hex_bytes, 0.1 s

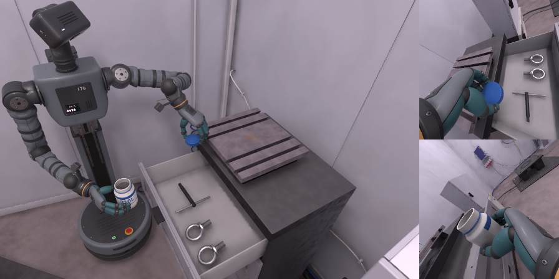R -274 810 610, 96 14 25, 25 6 -97, 63, tips 11 9 124, 21 86 125, 3 87 125, -12 88 122, -28 79 109. L -37 676 803, 1 100 0, -91 1 41, 52, tips 17 -15 124, 21 -83 125, 4 -81 125, -12 -75 122, -28 -86 110. Camera 1017, 3 65 76, 100 -4 0

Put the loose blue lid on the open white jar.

8008008008008008008088008008008008008008008008008008008008008008008ED8B58178008008009D3800800800800800800800800800800800800800800800
